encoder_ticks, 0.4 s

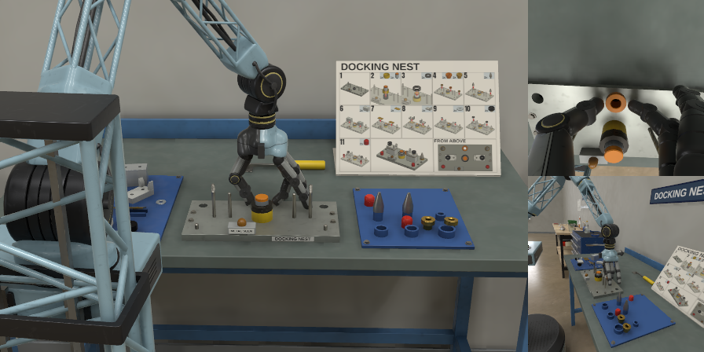R joints -2 35 -32 115 31 38 34, 600 -239 32, 1 0 -100, 10 -100 0, 39, tips 0 -32 176, 30 98 175, 0 30 178, -30 102 173. Torso joints 478. Base. Camera -911 -462 750, 91 13 -40, 14 -99 -1
2027,2447,1680,3356,2396,2480,2437,39,0,-32,176,30,98,175,0,30,178,-30,102,173,478,0,0,2048

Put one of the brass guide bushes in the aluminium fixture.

2027,2447,1680,3356,2395,2480,2437,45,0,-35,176,30,123,158,0,33,178,-30,124,158,479,0,0,2048
